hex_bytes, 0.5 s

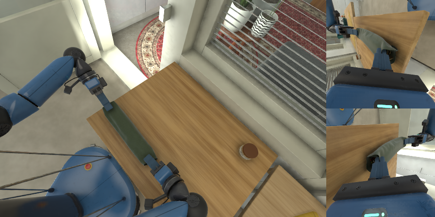R 8 626 93, -55 54 64, -42 -84 35, 2. L -166 625 299, 54 54 -65, -28 84 47, 2. Base. Camera 679, 9 90 43, 100 -9 0

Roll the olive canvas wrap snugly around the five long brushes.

7F18267F47F57F9853F937EA7F27F97ED7F379BFD7800800800
